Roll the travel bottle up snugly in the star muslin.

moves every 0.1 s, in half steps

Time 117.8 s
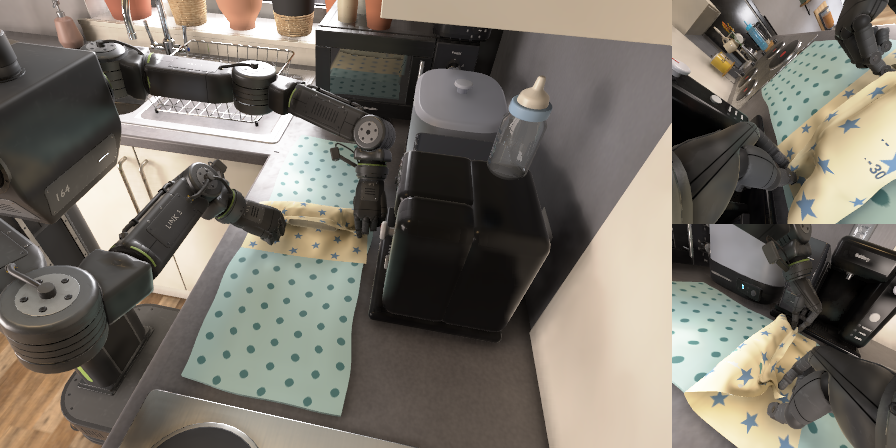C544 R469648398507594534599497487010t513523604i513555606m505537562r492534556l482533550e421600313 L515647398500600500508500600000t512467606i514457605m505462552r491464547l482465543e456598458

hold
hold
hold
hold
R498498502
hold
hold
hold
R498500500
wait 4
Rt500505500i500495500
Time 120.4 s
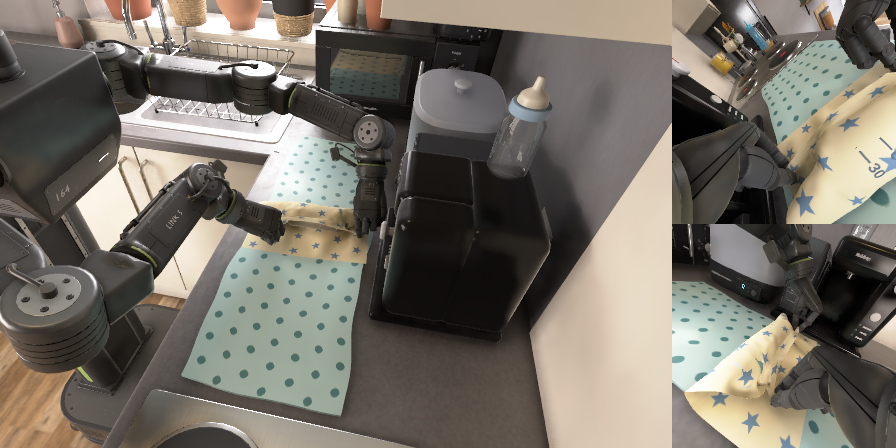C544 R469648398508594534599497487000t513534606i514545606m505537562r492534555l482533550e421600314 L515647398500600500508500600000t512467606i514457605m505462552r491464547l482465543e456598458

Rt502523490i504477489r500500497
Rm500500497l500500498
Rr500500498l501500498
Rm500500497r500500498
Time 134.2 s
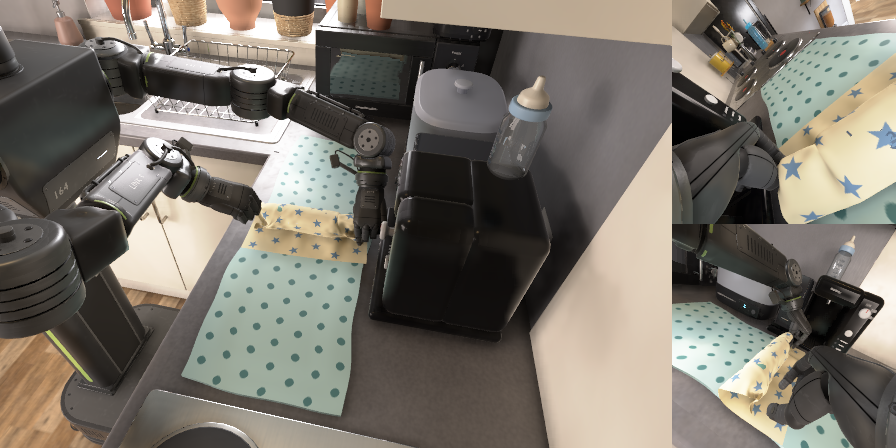C544 R458634398516593533598488486012t513522605i512556605m505537562r492534556l482533550e421581313 L515649394500600500508500600000t512467606i514457605m505462552r491464547l482465543e456598454

R500496500500500498500
R498498500
hold
hold
R504498504t500497500i500503500
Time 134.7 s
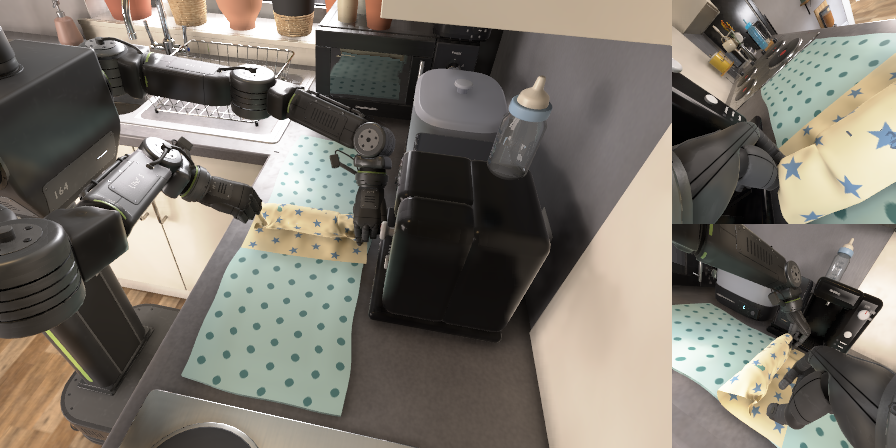C544 R458634398517593533598487486012t513522605i512556605m505537562r492534556l482533550e421581313 L515649394500600500508500600000t512467606i514457605m505462552r491464547l482465543e456598454

R510496506500502502500t500492500i500508500e504492510
R525494513500502504500t500487500i500513500
R535492516502504506500t500488500i500512500
R545492522502506508500i500507500
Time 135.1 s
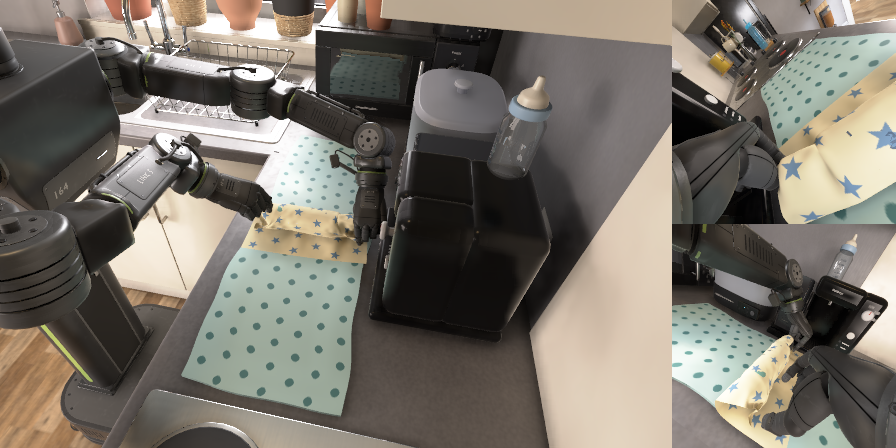C544 R462633400515593533598489485031t513510605i512570605m505537562r492534556l482533550e422580315 L515649394500600500508500600000t512467606i514457605m505462552r491464547l482465543e456598454

R551492524504506508500
R553492524504506508500
R553492522504506508500
R555494520502506506500e515496531
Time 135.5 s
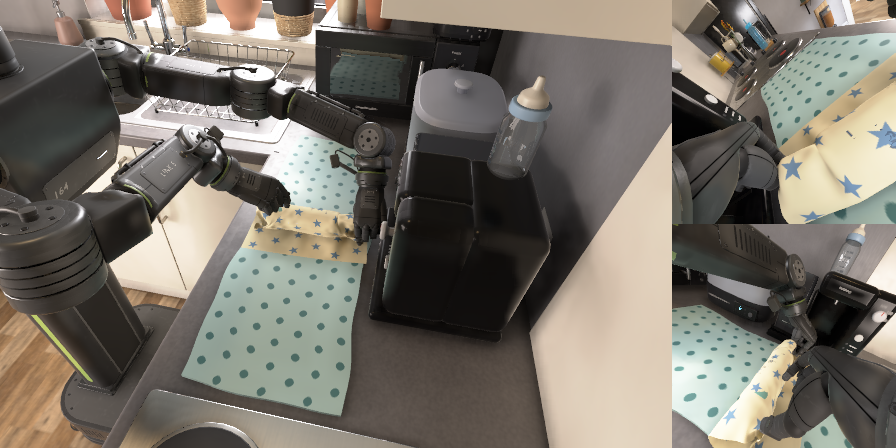C544 R471633404512593535598494482034t513508605i512571605m505537562r492534556l482533550e425580319 L515649394500600500508500600000t512467606i514457605m505462552r491464547l482465543e456598454

R557496519502506506500
R557500517502506506500
R557502517504506506500
R555504516504506506500
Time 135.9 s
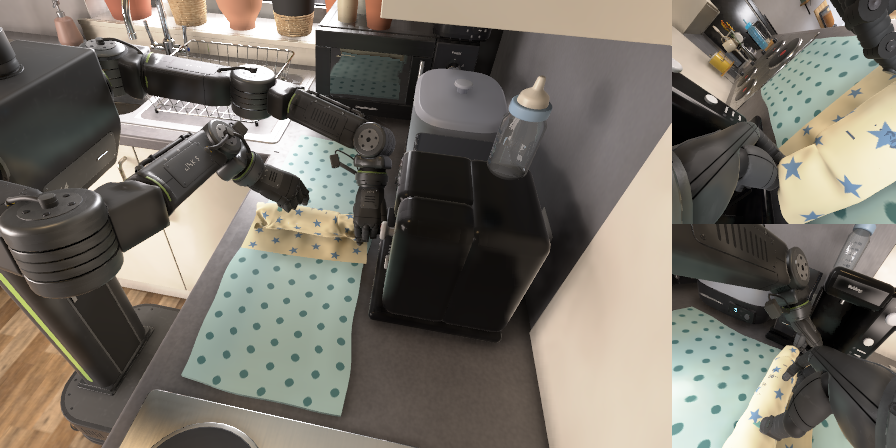C544 R480633406509593536598498479034t513507605i512571605m505537562r492534556l482533550e427580324 L515649394500600500508500600000t512467606i514457605m505462552r491464547l482465543e456598454

R553506516504504506500
R553508514502504506500
R549510514502504504500
R541510510502504502500
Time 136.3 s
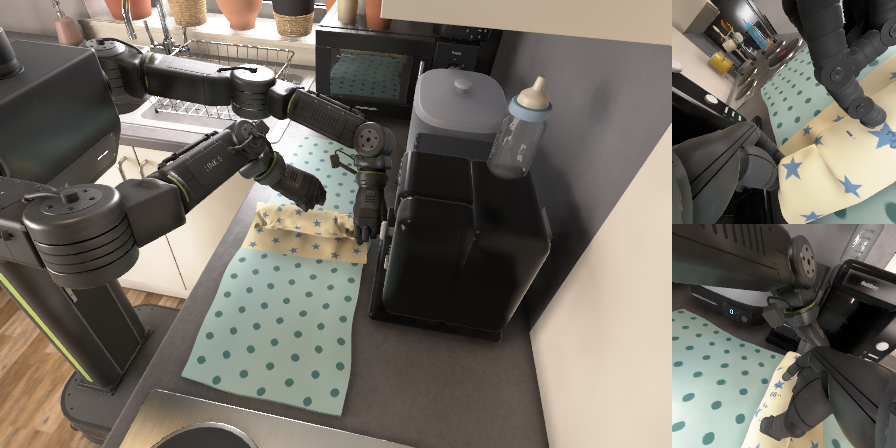C544 R488634409507593537597502477034t513507605i512571605m505537562r492534556l482533550e429582329 L515649394500600500508500600000t512467606i514457605m505462552r491464547l482465543e456598454

R528510509502504502500e509506526
R516506505
hold
hold
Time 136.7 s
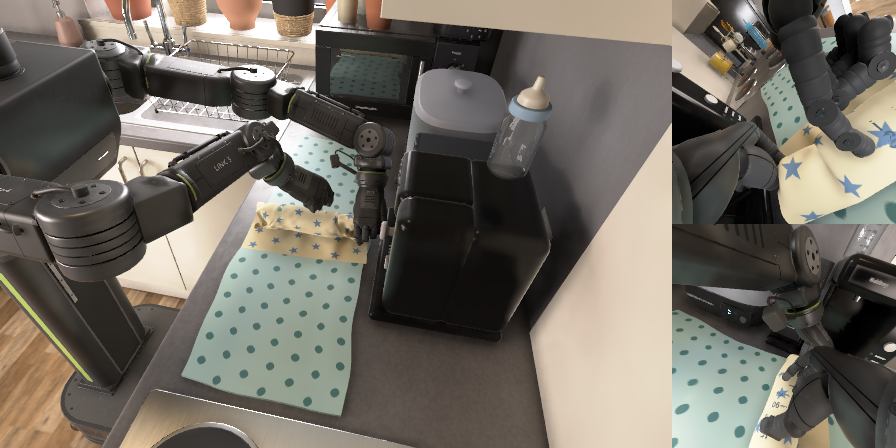C544 R491635409507593537597503475034t513507605i512571605m505537562r492534556l482533550e430582332 L515649394500600500508500600000t512467606i514457605m505462552r491464547l482465543e456598454

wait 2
R498500500500496498500
R500504500500494498500
R500508498500490498500
R500510498500488498500
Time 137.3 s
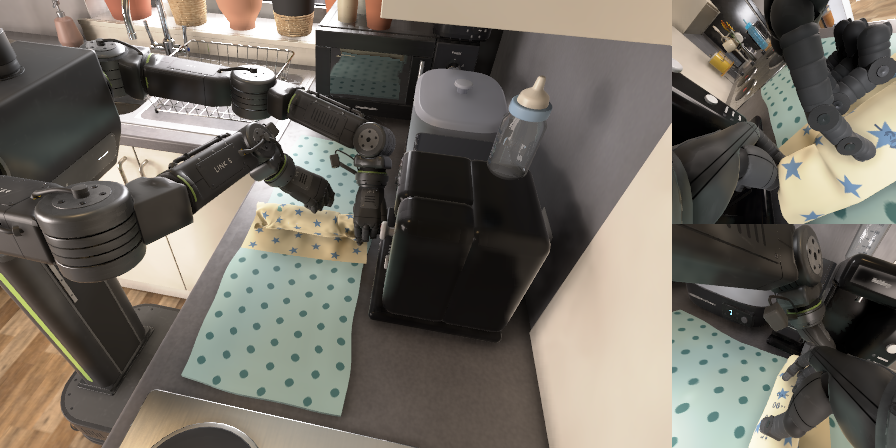C544 R491636410507593537597502478034t513507605i512571605m505537562r492534556l482533550e430583332 L515649394500600500508500600000t512467606i514457605m505462552r491464547l482465543e456598454

R498510498500490498500
R496510500500492498500
R496510500
R498510500
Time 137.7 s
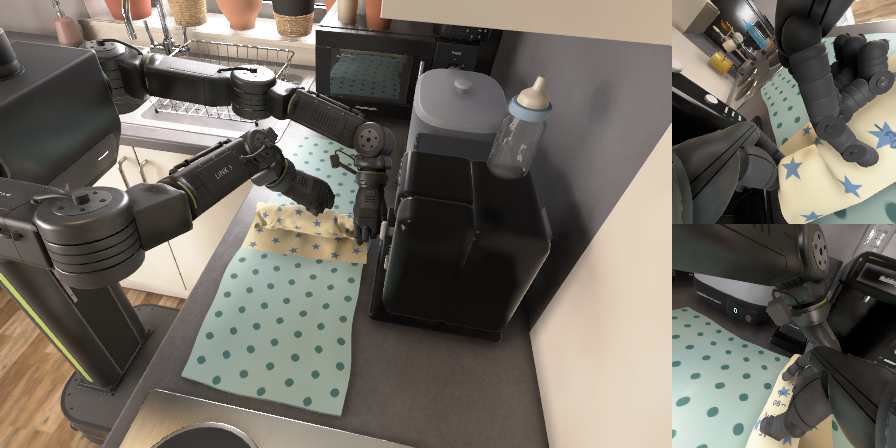C544 R491638409506593538598501482034t513507605i512571605m505537562r492534556l482533550e430584331 L515649394500600500508500600000t512467606i514457605m505462552r491464547l482465543e456598454

R498508500
R498506498
R496504496
R494502494
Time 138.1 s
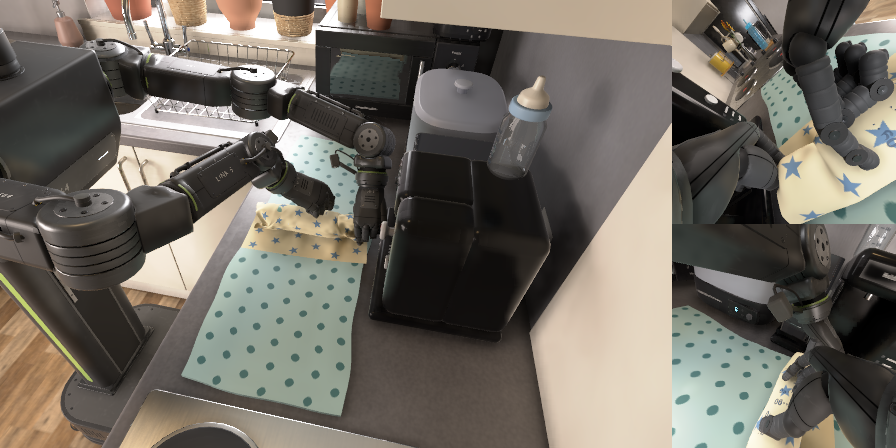C544 R491639409506592538598501483034t514507605i513571605m505537562r492534556l482533550e430585330 L515649394500600500508500600000t512467606i514457605m505462552r491464547l482465543e456598454

R494500490
R493498488t498500500
R495496486
R495496486
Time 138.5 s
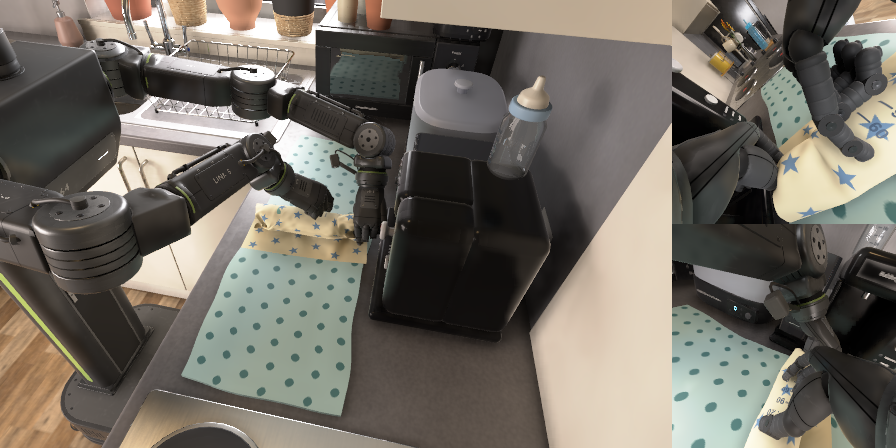C544 R491639408505592538598501483034t514508605i513571605m505537562r492534556l482533550e429585329 L515649394500600500508500600000t512467606i514457605m505462552r491464547l482465543e456598454

R495496484t497499499
R493496484
R493498482t497500500
R493498480t497500500
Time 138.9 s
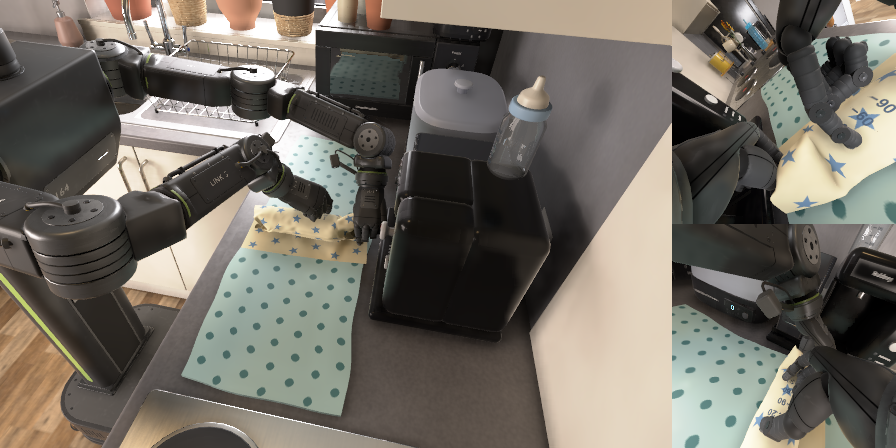C544 R490638406505592538598501483034t513508604i513571605m505537562r492534556l482533550e429584327 L515649394500600500508500600000t512467606i514457605m505462552r491464547l482465543e456598454

R495498480
R495500482t497499500
R495500482
R495500482t497499500
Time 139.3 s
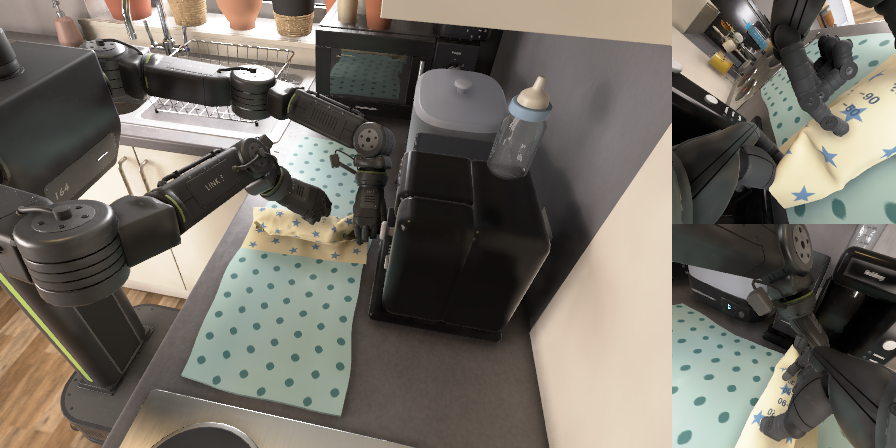C544 R489638403505592538598501483034t513508604i513571605m505537562r492534556l482533550e428584325 L515649394500600500508500600000t512467606i514457605m505462552r491464547l482465543e456598454

R497502484
R497502484t497499500
R497502484
R497504484t497500500
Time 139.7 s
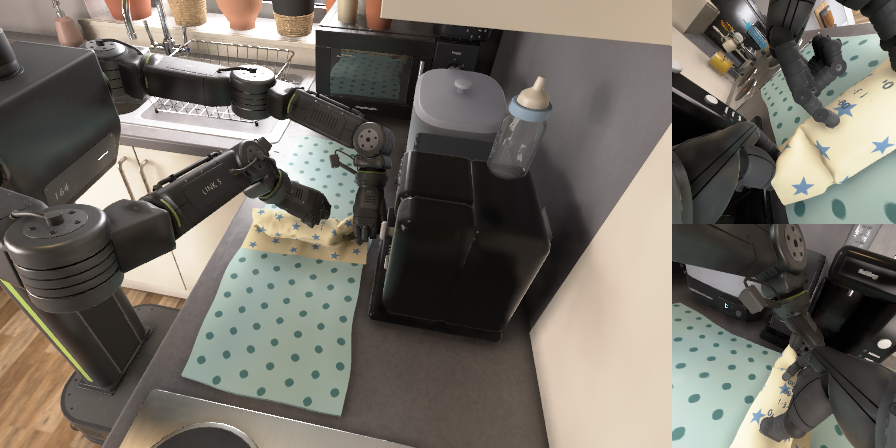C544 R489637401506592538598501483034t513507604i513571605m505537562r492534556l482533550e427584322 L515649394500600500508500600000t512467606i514457605m505462552r491464547l482465543e456598454

R497504486
R498504490i500501500
Rt497501500
hold
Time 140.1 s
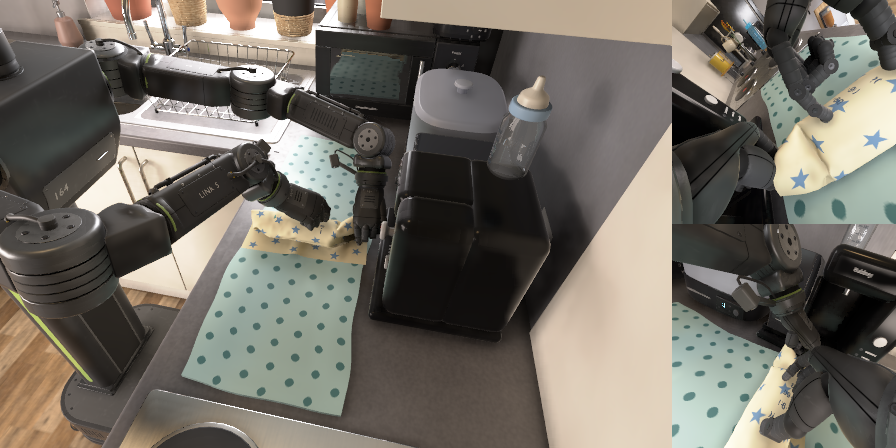C544 R489637399506592538598501483035t512506604i513570605m505537562r492534556l482533550e426584321 L515649394500600500508500600000t512467606i514457605m505462552r491464547l482465543e456598454

Rt498502500
hold
Ri499501500
hold
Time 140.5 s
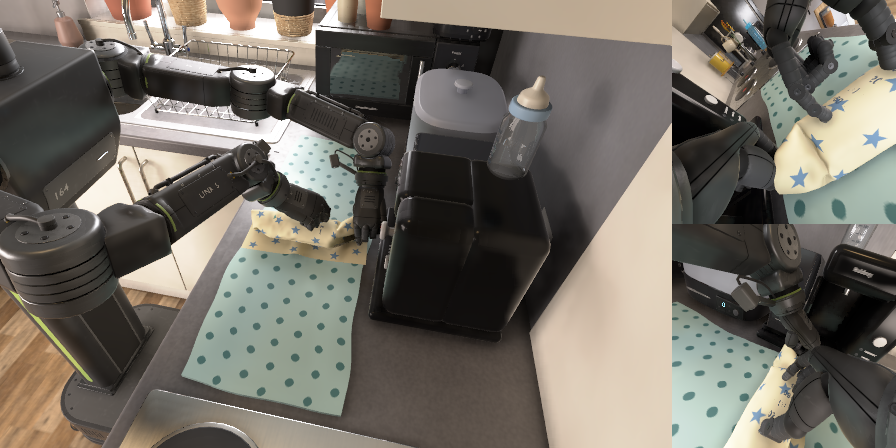C544 R489637399506592538599501483035t512506605i513571605m505537562r492534556l482533550e426584321 L515649394500600500508500600000t512467606i514457605m505462552r491464547l482465543e456598454

Rt499503500i499501500
hold
hold
Rt500503500
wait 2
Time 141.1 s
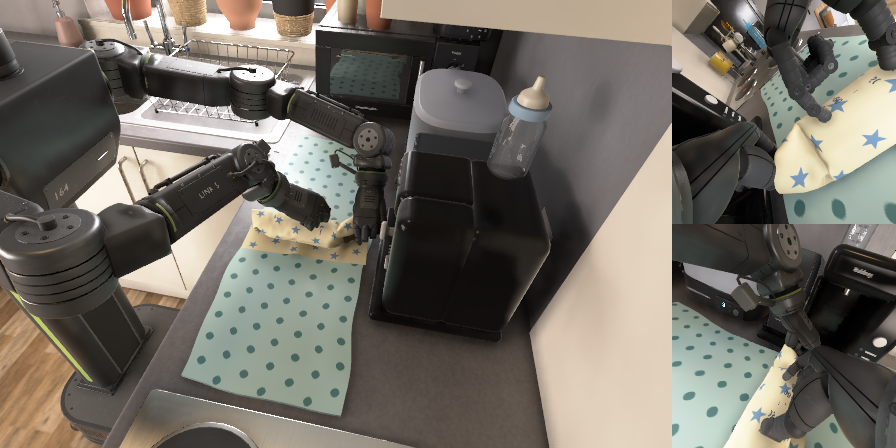C544 R489637399505592538599501483035t512507604i512572605m505537562r492534556l482533550e426584321 L515649394500600500508500600000t512467606i514457605m505462552r491464547l482465543e456598454

Rt500503500
hold
hold
Rt500503500
hold
hold
Rt500503500
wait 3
R498504502
R498506506t501502500e504496510
R500506510i500499500
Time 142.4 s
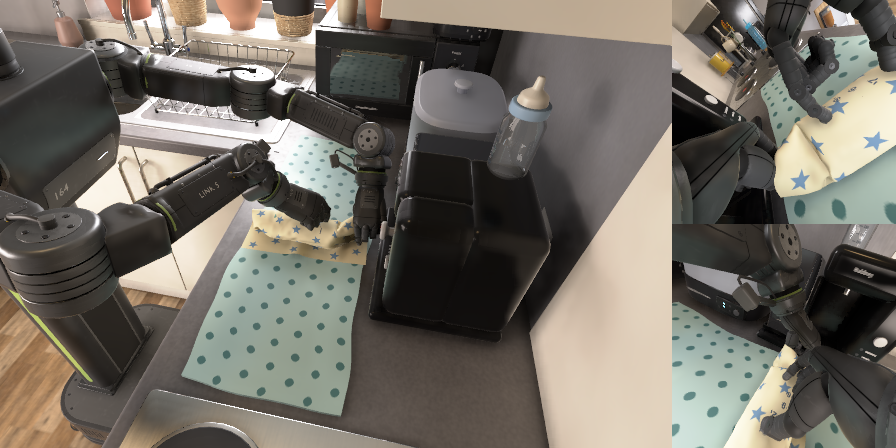C544 R489637399506592538599501483034t513508604i512572605m505537562r492534556l482533550e426584321 L515649394500600500508500600000t512467606i514457605m505462552r491464547l482465543e456598454

R501506512
R501506512
R503506514t499502500
R503506514t498501500
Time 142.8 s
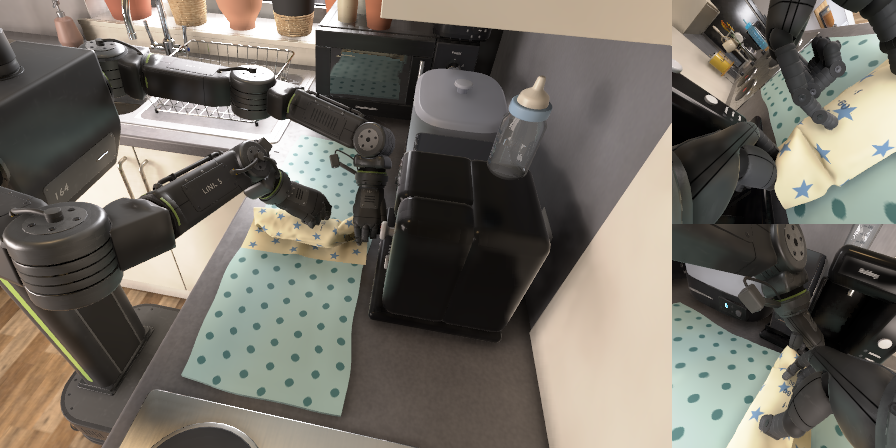C544 R490638401505592538599501483033t515509604i513572605m505537562r492534556l482533550e427583323 L515649394500600500508500600000t512467606i514457605m505462552r491464547l482465543e456598454

R503506516
R501506516t497501500
R501506516
R501506516t496500500
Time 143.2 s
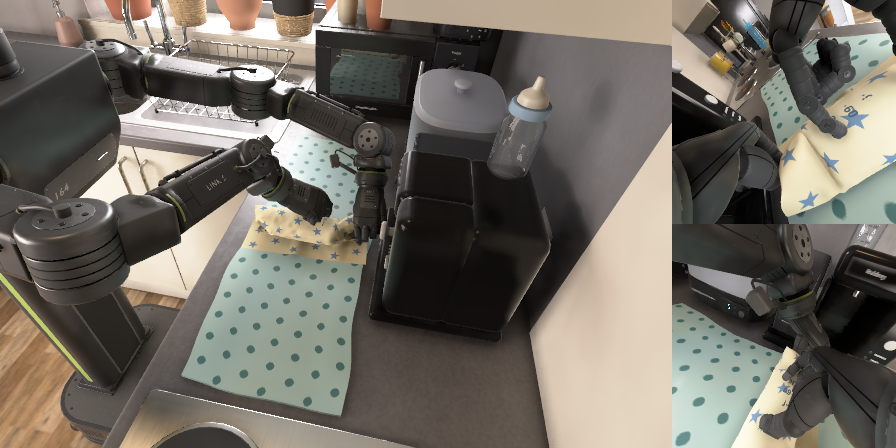C544 R490638403505592538599502483032t515509604i513571605m505537562r492534556l482533550e428584325 L515649394500600500508500600000t512467606i514457605m505462552r491464547l482465543e456598454

R501506516
R501506516t495499500
R501508514t495498500
R499508514t495498500
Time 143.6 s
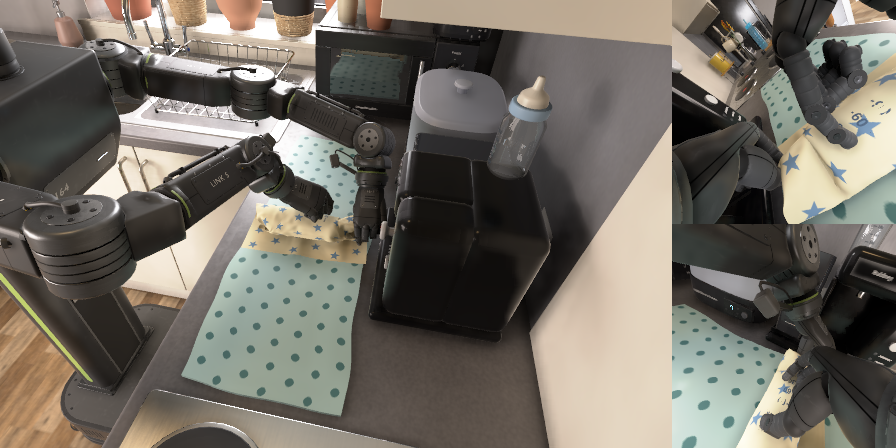C544 R491638406505592538598502483032t514510604i512571605m505537562r492534556l482533550e429584327 L515649394500600500508500600000t512467606i514457605m505462552r491464547l482465543e456598454

R499506512t494497500
R498506510
R500504508t494497500
R498500506t494497500
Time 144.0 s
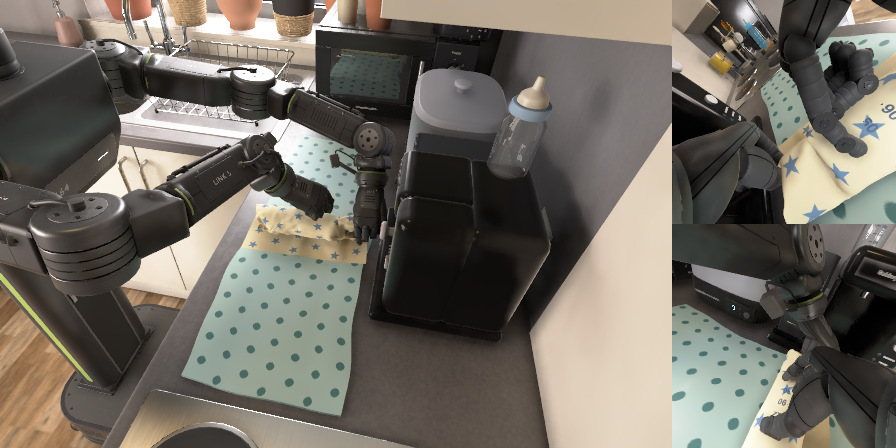C544 R491639407505592538598502483034t512507605i512571605m505537562r492534556l482533550e429585329 L515649394500600500508500600000t512467606i514457605m505462552r491464547l482465543e456598454

R498498504
R498492502t496499499
R498488500
R498484498t501501500
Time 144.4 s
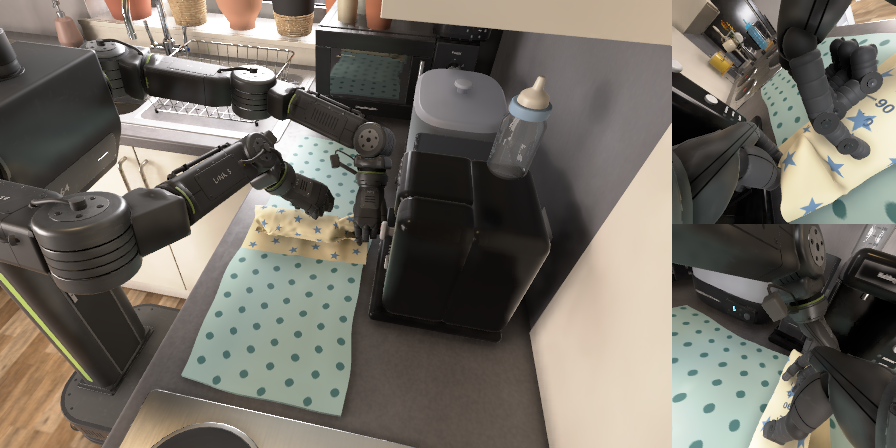C544 R491638408505593538598501483035t508506604i512571605m505537562r492534556l482533550e429585329 L515649394500600500508500600000t512467606i514457605m505462552r491464547l482465543e456598454

R496484494t504501500
R495486484
R493488474t503501500
R491492468
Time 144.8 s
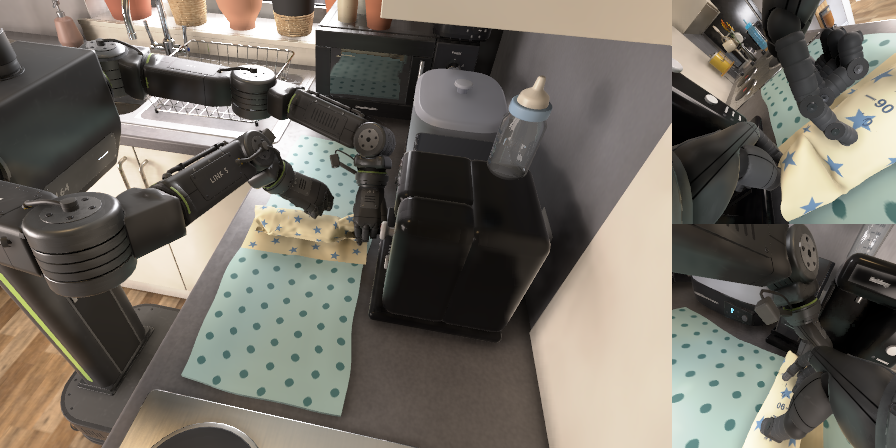C544 R490636405506592538598501483034t512507604i512571605m505537562r492534556l482533550e429584327 L515649394500600500508500600000t512467606i514457605m505462552r491464547l482465543e456598454

R490494466
R491498468e489494476
R493500472
R493502480
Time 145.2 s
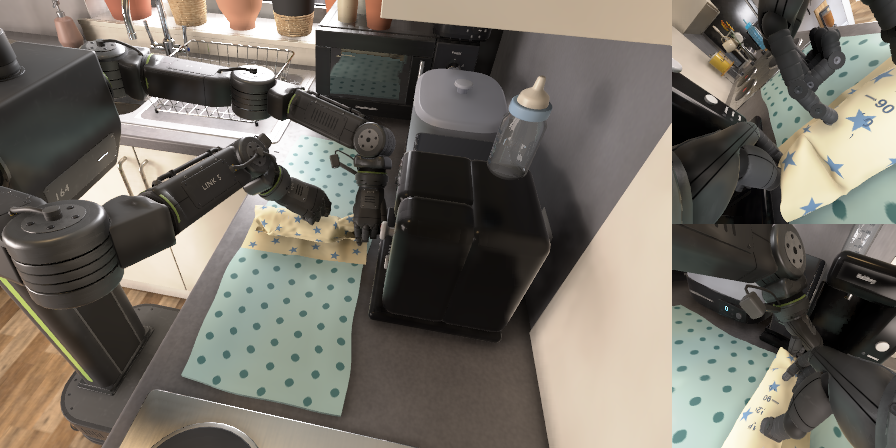C544 R489636401506592538598501483034t512507604i512571605m505537562r492534556l482533550e427583323 L515649394500600500508500600000t512467606i514457605m505462552r491464547l482465543e456598454

R493504484
hold
hold
hold
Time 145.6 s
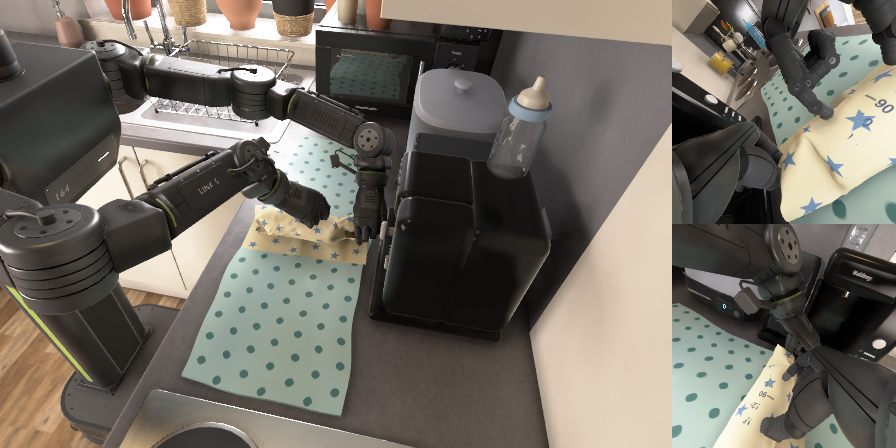C544 R489636399506592538598501483034t512507604i512571605m505537562r492534556l482533550e426583321 L515649394500600500508500600000t512467606i514457605m505462552r491464547l482465543e456598454

hold
R498502498500502500500
R498506498500504500500
R498510494500506500500
R498510494500506500500
R498510494500506500500
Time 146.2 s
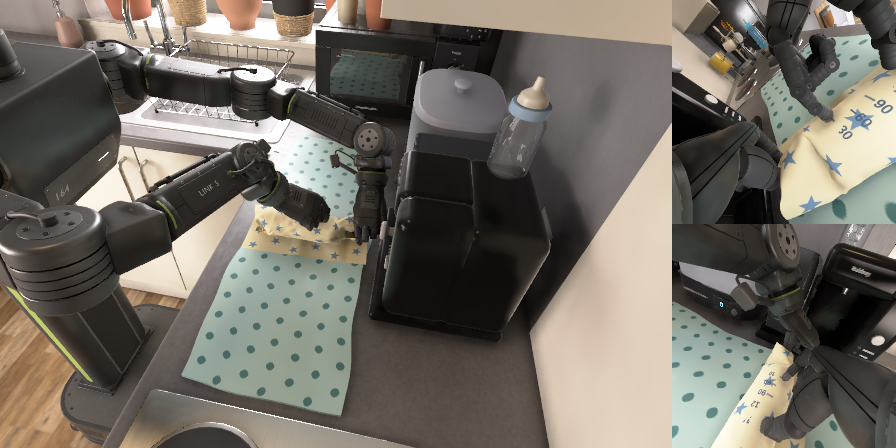C544 R489638399506592538598501480034t512507604i513571605m505537562r492534556l482533550e426584321 L515649394500600500508500600000t512467606i514457605m505462552r491464547l482465543e456598454

R498510494500506500500
R498508498
R498506502
R498504506i500501500
